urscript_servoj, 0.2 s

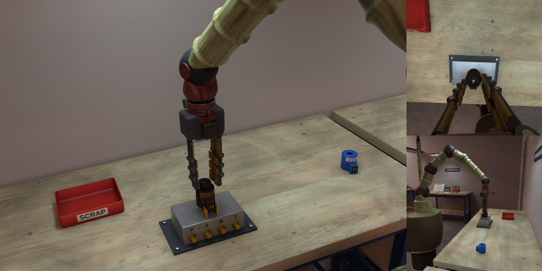R joints 1 23 14 96 0 46 -166, 621 -12 151, 0 0 -100, -28 -96 0, 39. Torso joints 249. Camera -47 556 720, 68 -58 -46, -67 -74 -5
servoj([0.0238, 0.4091, 0.2448, 1.6812, 0.0053, 0.8015, -2.8900])
rq_move(179)
set_torso([0.249])

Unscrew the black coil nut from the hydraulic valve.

servoj([0.0224, 0.4067, 0.2454, 1.6831, 0.0060, 0.7975, -2.8886])
rq_move(171)
